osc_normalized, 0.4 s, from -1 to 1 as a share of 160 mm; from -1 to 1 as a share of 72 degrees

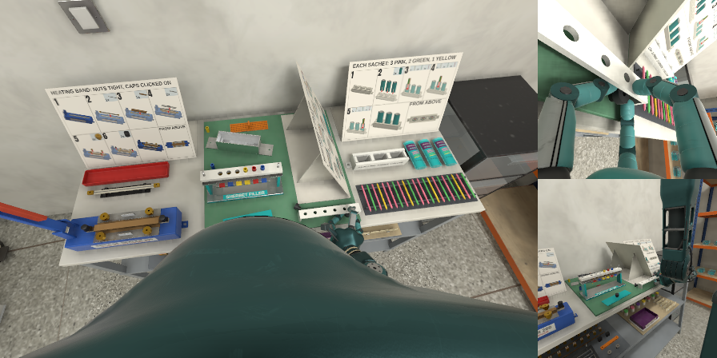R 344 -312 37, 86 -39 -32, -21 -85 48, 22, tips 0 -22 151, 14 8 149, -17 10 151. Base. Head -7 62. Camera 94 -8 823, 47 -6 -88, -12 -99 0

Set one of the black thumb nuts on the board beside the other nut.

[-0.055, 0.031, 0.008, 0.000, 0.000, 0.000, 0.91, 0.000, 0.000, 0.000, 0.000, 0.000, 0.000, 0.000, 0.000, 0.000, 0.000, 0.000, 0.000, 0.000, 0.000]
